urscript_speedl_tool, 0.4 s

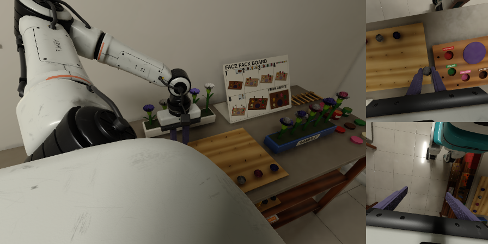R 305 227 -149, 0 100 0, -36 0 93, 128. L -11 480 443, 1 100 -1, -93 0 -36, 28. Base. Head 69 39. Camera 599, 0 63 78, 100 0 0

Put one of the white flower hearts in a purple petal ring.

speedl(in_tool([0.000, 0.000, 0.000, 0.00, 0.00, 0.00]), a=5) # right
rq_move(0) # right
speedl(in_tool([-0.222, 0.049, -0.089, -0.01, -0.01, 0.02]), a=5) # left
rq_move(255) # left
set_base([0.000, 0.000, 0.000])
set_head([0.00, 0.00])
